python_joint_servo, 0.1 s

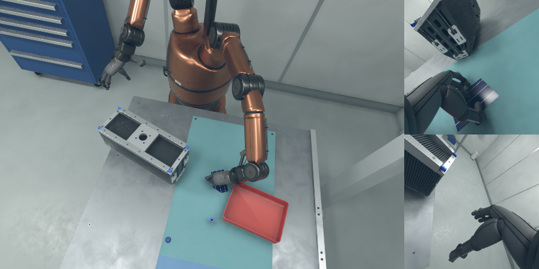R joints -48 46 -19 101 -61 25 85, 508 81 152, 0 0 -100, 100 0 0, 81, tips 13 -10 103, 18 89 104, 3 90 105, -11 90 102. L joints 65 60 2 42 27 74 -99, 353 622 -1, -11 -18 -98, -89 45 2, 26, tips 13 -13 90, 13 -67 91, 5 -36 63, -8 -34 56. Torso joints 116. Camera 677 834 949, -35 -38 -86, -82 57 9
right.servo_j([-0.844, 0.803, -0.338, 1.768, -1.062, 0.440, 1.478])
right.gripper.move(0.081)
right.move_thumb(0.013, -0.010, 0.103)
right.move_index(0.018, 0.089, 0.104)
right.move_middle(0.003, 0.090, 0.105)
right.move_ring(-0.011, 0.090, 0.102)
left.servo_j([1.141, 1.051, 0.028, 0.736, 0.472, 1.287, -1.728])
left.gripper.move(0.026)
left.move_thumb(0.013, -0.013, 0.090)
left.move_index(0.013, -0.067, 0.091)
left.move_middle(0.005, -0.036, 0.063)
left.move_ring(-0.008, -0.034, 0.056)
torso.move(0.116)

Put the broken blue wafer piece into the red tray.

left.servo_j([1.140, 1.039, 0.028, 0.741, 0.469, 1.298, -1.730])
left.gripper.move(0.034)
left.move_thumb(0.013, -0.004, 0.095)
left.move_index(0.013, -0.075, 0.097)
left.move_middle(0.005, -0.036, 0.062)
left.move_ring(-0.008, -0.034, 0.055)
